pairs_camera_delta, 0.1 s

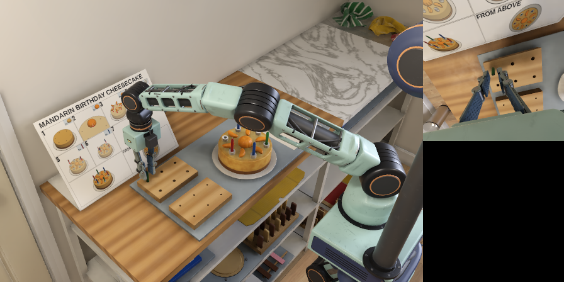R -203 93 1330, -1 76 65, 68 -47 56, 23. Base. Camera 1016, 1 -76 -65

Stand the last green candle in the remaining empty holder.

position x=+0 y=+6 z=+7 rotation rx=+0.1 ry=-0.1 rz=+0.1 | base forward=+0 left=+0 turn_left=+0.0
